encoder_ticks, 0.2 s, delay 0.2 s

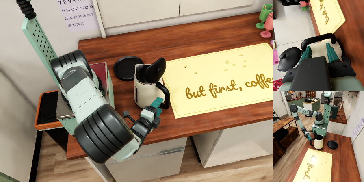R joints 70 66 17 135 74 53 -108, 299 -78 1031, 59 76 -27, -12 -24 -96, 52. Camera 210 -571 1819, 0 60 -80, 99 -13 -9
2847,2798,2236,3587,2891,2654,816,52

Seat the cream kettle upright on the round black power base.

2843,2821,2239,3585,2899,2648,799,52
